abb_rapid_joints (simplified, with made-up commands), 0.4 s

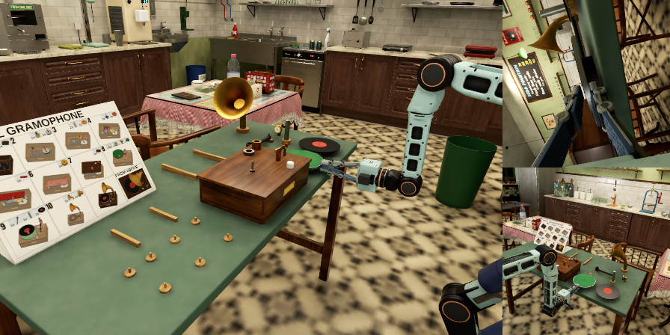R joints 19 78 -3 106 -18 -92 92, 652 -149 28, 100 -3 -5, -5 0 -100, 13. Torso joints 353. Base. Camera 337 950 530, 45 -79 -42, -86 -51 3
MoveAbsJ [19.0,77.6,-3.3,106.1,-18.3,-92.0,91.8], v10, fine, tool0;
g_MoveTo 13.1;
Set_torso [353.1];
Set_base [0.0,0.0,0.0];

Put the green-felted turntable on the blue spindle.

MoveAbsJ [18.9,77.5,-3.0,104.6,-18.1,-89.9,92.3], v30, fine, tool0;
Set_base [0.1,0.1,0.0];
